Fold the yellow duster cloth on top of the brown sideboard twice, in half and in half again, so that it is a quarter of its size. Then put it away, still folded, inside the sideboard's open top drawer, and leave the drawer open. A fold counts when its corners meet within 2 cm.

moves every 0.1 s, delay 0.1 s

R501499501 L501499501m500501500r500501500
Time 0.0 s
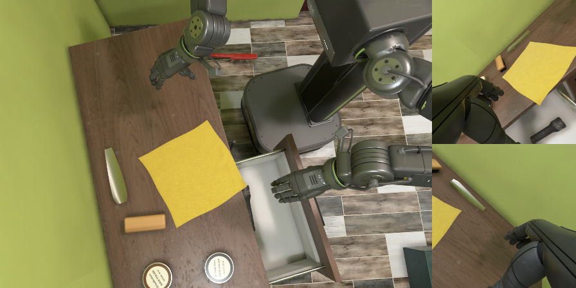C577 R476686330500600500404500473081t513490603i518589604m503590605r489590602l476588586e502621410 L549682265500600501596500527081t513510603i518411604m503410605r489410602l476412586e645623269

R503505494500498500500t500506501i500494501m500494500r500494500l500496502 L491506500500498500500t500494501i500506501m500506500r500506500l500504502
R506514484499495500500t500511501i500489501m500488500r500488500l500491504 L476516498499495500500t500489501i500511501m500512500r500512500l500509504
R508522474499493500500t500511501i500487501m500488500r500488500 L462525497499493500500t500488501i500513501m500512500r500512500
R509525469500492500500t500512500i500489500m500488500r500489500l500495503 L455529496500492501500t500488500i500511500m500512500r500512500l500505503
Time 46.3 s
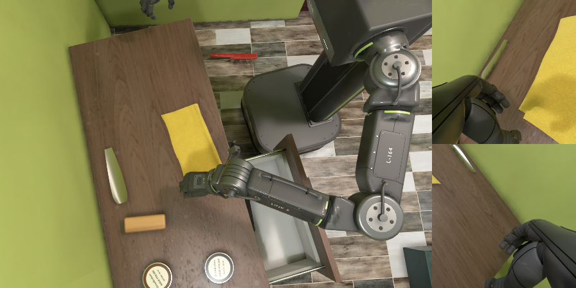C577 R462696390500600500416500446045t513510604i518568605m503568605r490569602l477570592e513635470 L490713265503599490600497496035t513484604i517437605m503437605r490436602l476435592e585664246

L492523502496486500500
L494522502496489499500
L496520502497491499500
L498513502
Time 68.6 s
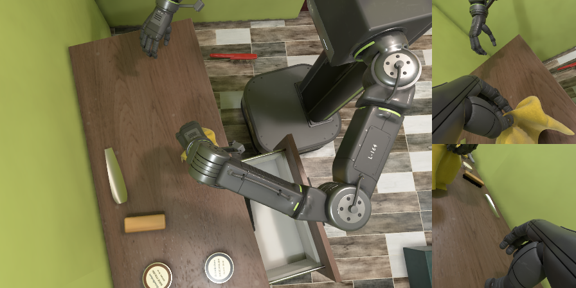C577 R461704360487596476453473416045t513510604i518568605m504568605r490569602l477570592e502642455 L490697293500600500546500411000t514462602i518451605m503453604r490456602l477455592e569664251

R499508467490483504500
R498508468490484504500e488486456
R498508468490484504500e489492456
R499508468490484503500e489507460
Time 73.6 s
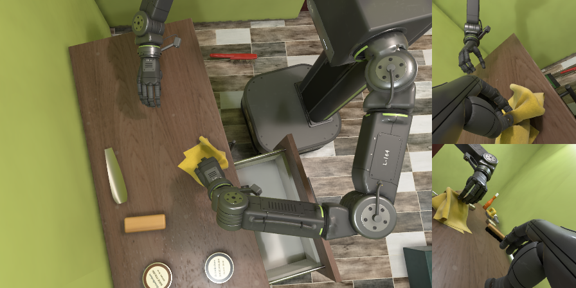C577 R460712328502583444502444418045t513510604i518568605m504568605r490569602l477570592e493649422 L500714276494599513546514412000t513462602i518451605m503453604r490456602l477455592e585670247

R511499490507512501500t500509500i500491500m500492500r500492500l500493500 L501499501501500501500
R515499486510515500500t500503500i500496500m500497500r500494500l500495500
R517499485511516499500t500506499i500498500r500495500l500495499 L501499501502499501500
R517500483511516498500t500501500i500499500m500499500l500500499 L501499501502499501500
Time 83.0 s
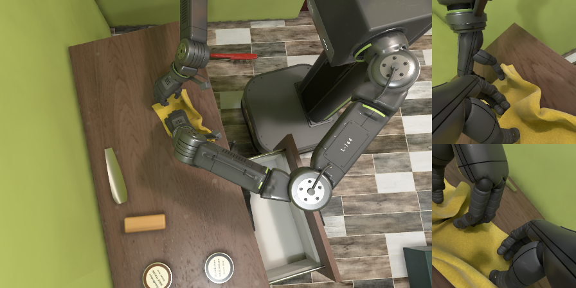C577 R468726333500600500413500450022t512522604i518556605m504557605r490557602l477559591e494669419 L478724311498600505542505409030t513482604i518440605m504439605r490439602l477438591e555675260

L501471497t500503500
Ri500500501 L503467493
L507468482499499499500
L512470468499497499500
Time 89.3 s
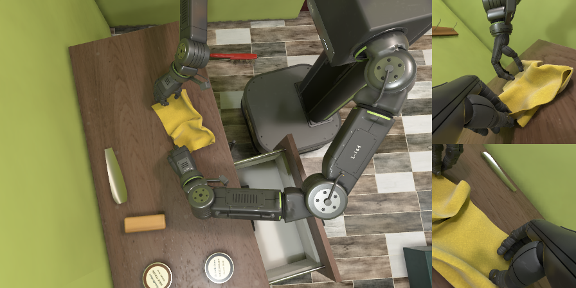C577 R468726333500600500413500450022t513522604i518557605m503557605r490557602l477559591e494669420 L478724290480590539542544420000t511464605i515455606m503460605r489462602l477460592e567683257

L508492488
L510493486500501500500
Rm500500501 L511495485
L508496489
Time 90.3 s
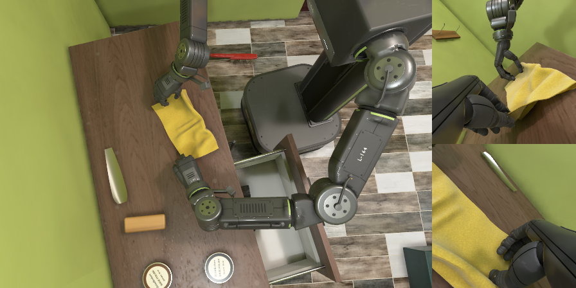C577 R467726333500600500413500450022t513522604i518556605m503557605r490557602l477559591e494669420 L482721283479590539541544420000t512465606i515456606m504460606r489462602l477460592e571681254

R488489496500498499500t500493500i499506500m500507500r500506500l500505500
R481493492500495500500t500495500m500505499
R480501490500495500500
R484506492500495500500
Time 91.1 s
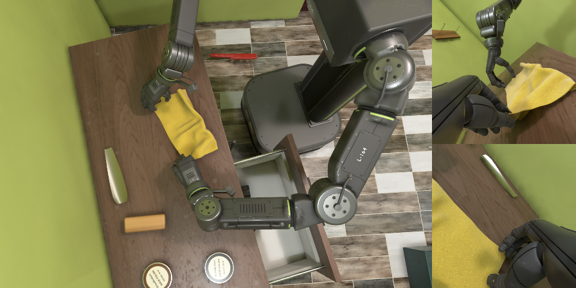C577 R459725329501600501417501444034t512516605i517562605m503563605r490563602l477564591e495668415 L482721283480590539541544420000t512465606i515455606m504460606r489462602l477460592e571681254

hold
hold
hold
hold
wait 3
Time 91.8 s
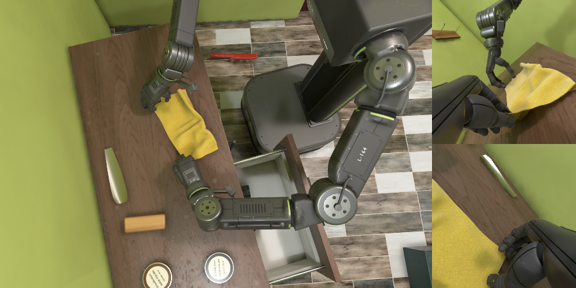C577 R459725329501600501417501444034t512516605i517562605m503563605r490563602l477564591e495668415 L482721283480590539541544420000t512465606i515456606m504460606r489462602l477460592e571681254

R502500499
R504500497
R504501497
R503501498
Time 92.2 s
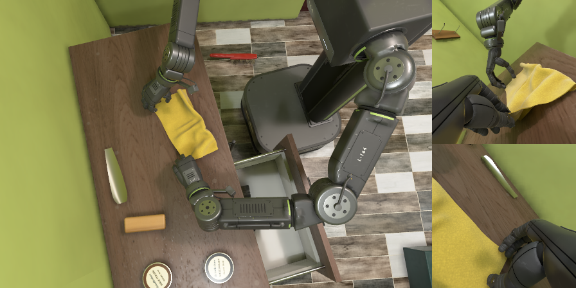C577 R460726328501600501417501444034t512516605i517562605m503563605r490563602l477564591e495668414 L482721283480590539541544420000t512465606i515456606m504460606r489462602l477460592e571681254

R501502500
R501503501
R501503501
R501504501t500501500
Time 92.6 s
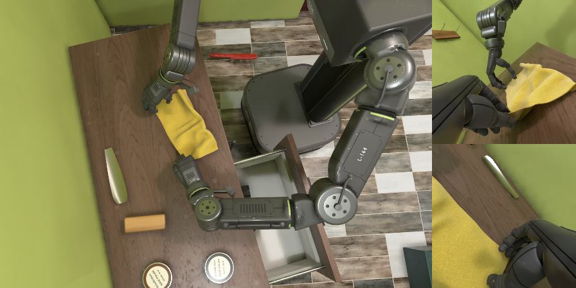C577 R460726328501600500417501444034t512516604i517562605m503562605r490563602l477564591e495668414 L482721283480590539541544420000t512465606i515456606m504460606r489462602l477460592e571681254

hold
Rt501501500
Ri501499500
hold
Rm500499501
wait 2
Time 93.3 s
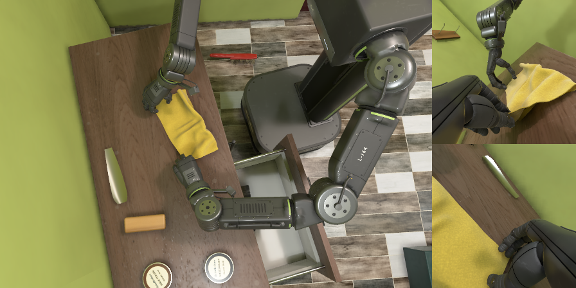C577 R460726327501600501417501444033t512516604i518562605m503562605r490563602l477564591e495668414 L482721283479590539541544420000t512465606i515456606m504460606r489462602l477460592e571681254

Ri500500501
hold
Rt502501500
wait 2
Rt501501500m500501500
Ri500501499
hold
Lt502479492
Ri499501500
Rt501501501
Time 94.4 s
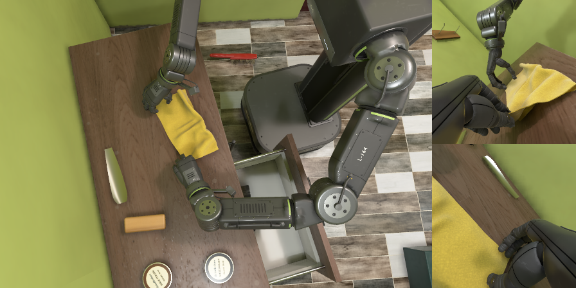C577 R460726327501600501417501444033t513517605i517562605m503562605r490563602l477564591e495668414 L482721283479590539541544420000t512464606i515455606m504460606r489462602l477460592e571681254

hold
Ri500501501
Ri501500500
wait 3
Rt501500500
hold
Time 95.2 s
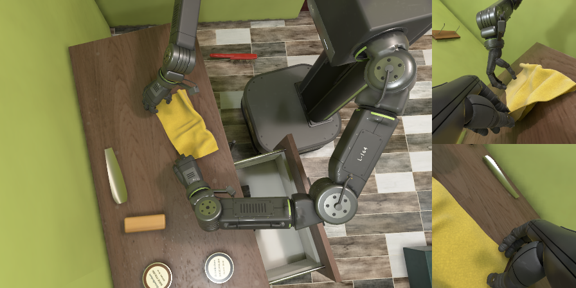C577 R460726327501600501417501444033t513516604i518562605m503562605r490563602l477564591e495668414 L482721283480590539541544420000t512464606i515456606m504459606r489462602l477460592e571681254

Rt501500499
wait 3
Rt501502500r500497500l500498500
Rt501506500i500498500m500499500r500495500l500495500
Rt501511499i500495500m500497500
Rt501512498r500497500
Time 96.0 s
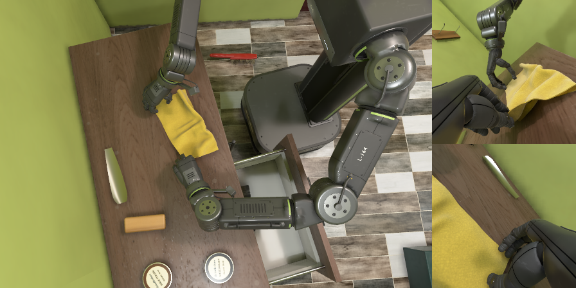C577 R460726327500600500417501444033t513517604i518562605m503562605r490560602l477562592e495668414 L482721283480590539541544420000t511464605i515456606m504459606r489462602l477460592e571681254

Rt501508499m500497500r500497500l500498500
Rt500502500m500498500r500496500l500497500
R501503502t499498501m500498500l500496500
Rt499497501r500497500
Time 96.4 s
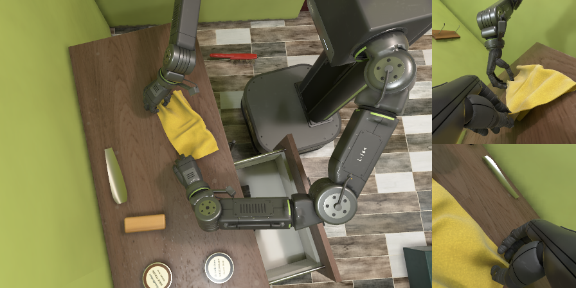C577 R460726327500600500417500444019t514527603i518558605m503558605r490556602l477558592e495668414 L482721283480590539541544420000t511464605i515456606m504459606r489462602l477460592e571681254

R501503502501500499500
R501502502501500498500t500497501
R502503503t500495501i500500501m500501501r500503500l500503500
R503503504501500499500t500498501i500501501r500502500l500502500
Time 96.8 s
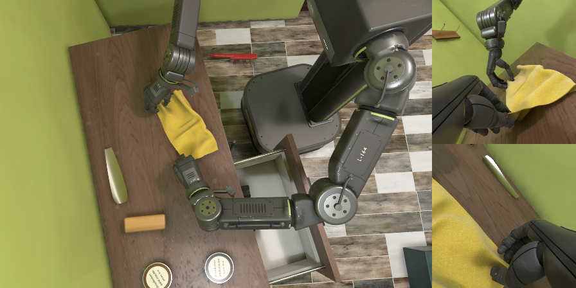C577 R460726327501600501417501444020t513525604i518558605m503557605r490553602l477555592e495668414 L482721283480590539541544420000t511464605i515455606m504459606r489462602l477460592e571681254

R504503504t500504499i500498500m500499500r500500499l500499500
R505503504t501511497i500494498m500497499r500498500
R505503504t501514496i499491498m500495499
R504502504m500497499
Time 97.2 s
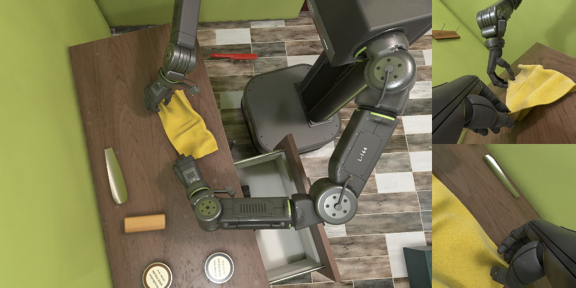C577 R461726328501600501417502444016t513528603i518557605m504557605r490554602l477555592e495668414 L482721283480590539541544420000t511464605i515455606m504459606r489462602l477460592e571681254

Rm500498500r500499500l500499500
Rt500503499i500497499m500498500r500498500l500498500
Rt500502500i500498500r500498500 Lm500506497
Rt500501500r500498500l500498500
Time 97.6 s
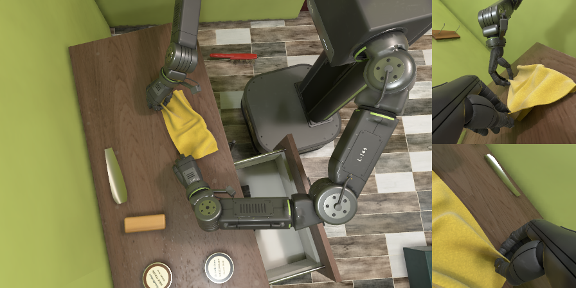C577 R462726329502600501417502444002t514537601i517551604m504553604r490552602l477554592e495668415 L482721283480590539541544420000t511464605i515455606m504459606r489462602l477460592e571681254

Rt499499501r500498500
Ri500499500l500498500
Rt499498501
Rt500498501i501500500m500500501r500499500
Rt500501500i500499500m500499501
Rt501506498i500496499m500498500
Rt501507497r500499500l500499500
R501500501i500496499m500498500
R501499501r500499500
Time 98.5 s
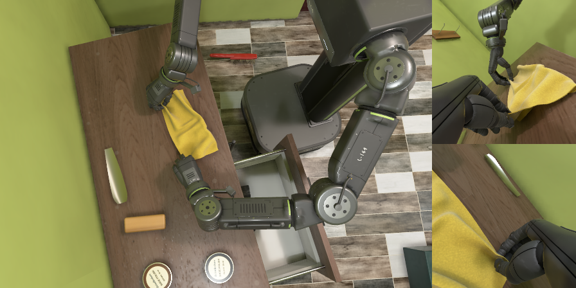C577 R462726329502600502417502444000t514538601i517550604m504550604r490548602l476550592e495668415 L482721283480590539541544420000t511464605i515456606m503459606r489462602l477460592e571681254

R501498501
R501496502t500505498r500499500l500499500 L501498501
R502491502m500498499 L502496501e500495498
R503485502t500506498i500495499 L504491502
R506480503 L506484502
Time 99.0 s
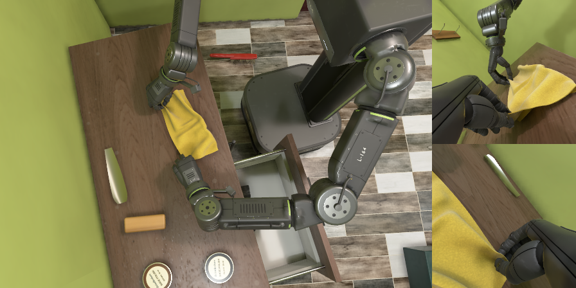C577 R462725329502600502417502444000t514538601i518550604m504550604r490547602l476549591e494667416 L482721283480590539541544420000t511464605i515456606m503459606r489462602l477460592e571680253

R507477503 L507478502
R509477503r500499500 L508476501
R508481503m500498500l500499500 L507479501
R505488502 L505487502
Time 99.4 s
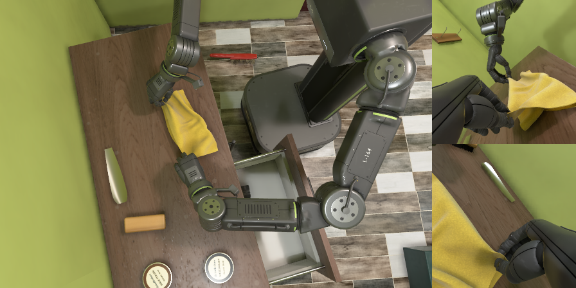C577 R465717329502600502417502444000t514538602i518550605m504550604r490547602l476549591e494663417 L485714283479590538541544420000t511464605i515456606m503459606r489462602l477460592e575677251

L502494501
Rt500507498i499494498
Rm500498499 L500499501
Rm500497499
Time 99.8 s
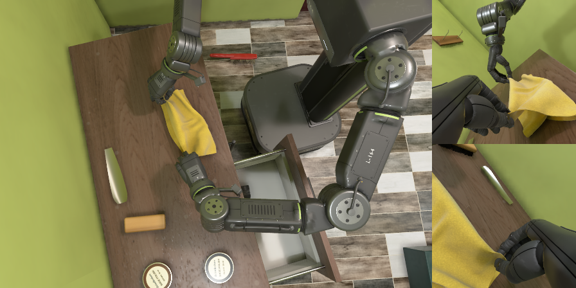C577 R465715330502600502417502444000t514538602i517550605m503550605r490546602l476548591e494662417 L485712283480590539541544420000t511464605i515456606m503459606r489462602l477460592e575676251

Ri500493498r500499500l501499500
Rt501507497
Rm500497499
Rr500499500l500499500
